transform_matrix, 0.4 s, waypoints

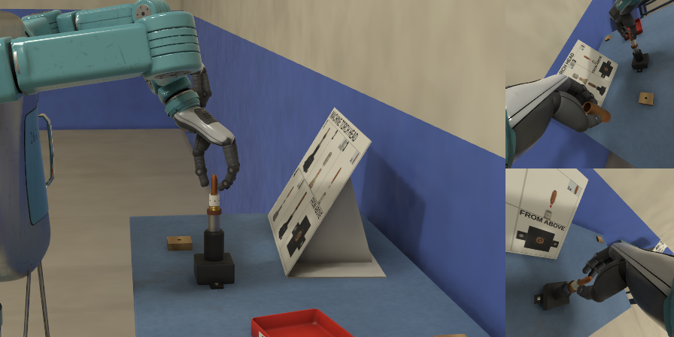R 452 -2 188, 0 0 -100, 76 -65 0, 27, tips 15 25 124, 24 67 125, 6 67 125. L 425 335 278, 0 0 -100, -79 61 0, 18, tips 16 -30 124, 25 -64 125, 7 -63 124. Base. Camera 303 -1497 545, 14 97 -22, 99 -14 2
right matrix: 0.655 0.756 0.005 0.452 0.756 -0.655 -0.001 -0.002 0.002 0.004 -1.000 0.188; gripper: 0.027; thumb: 0.015 0.025 0.124; index: 0.024 0.067 0.125; middle: 0.006 0.067 0.125
left matrix: -0.611 -0.791 0.005 0.425 -0.791 0.611 0.003 0.335 -0.006 -0.002 -1.000 0.278; gripper: 0.018; thumb: 0.016 -0.030 0.124; index: 0.025 -0.064 0.125; middle: 0.007 -0.063 0.124
base: 0.000 0.000 0.000

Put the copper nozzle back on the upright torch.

right matrix: -0.127 0.992 0.000 0.452 0.992 0.127 -0.001 -0.002 -0.001 0.000 -1.000 0.189; gripper: 0.026
left matrix: -0.611 -0.792 0.005 0.425 -0.792 0.611 0.004 0.334 -0.007 -0.001 -1.000 0.279; gripper: 0.003; thumb: 0.019 -0.058 0.113; index: 0.022 -0.051 0.121; middle: 0.006 -0.049 0.116
base: 0.000 0.001 0.001
